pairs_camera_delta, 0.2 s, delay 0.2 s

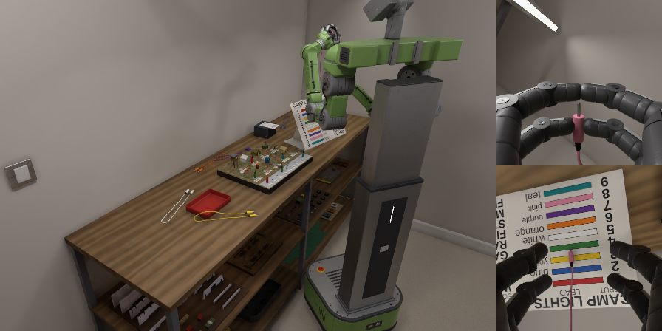R 453 -326 2048, -28 50 82, -87 24 -44, 60, tips 19 -38 147, 18 38 147, -18 37 146, -18 -38 146. L 471 -727 1877, 63 -63 45, 57 78 27, 0, tips 19 7 130, 18 -4 130, -18 -12 129, -18 11 129. Base. Camera 921, 0 -89 -47

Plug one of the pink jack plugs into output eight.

R: position x=+0 y=+0 z=-1 grip=-1 thumb thumb_x=+0 thumb_y=+0 thumb_z=+0 index index_x=+0 index_y=+0 index_z=+0 middle middle_x=+0 middle_y=+0 middle_z=+0 ring ring_x=+0 ring_y=+0 ring_z=+0 | L: position x=-1 y=+0 z=-1 thumb thumb_x=+0 thumb_y=-7 thumb_z=-4 index index_x=+0 index_y=+12 index_z=-8 middle middle_x=+0 middle_y=+9 middle_z=-5 ring ring_x=+0 ring_y=-9 ring_z=-5 | base forward=-34 left=+23 turn_left=+13.4
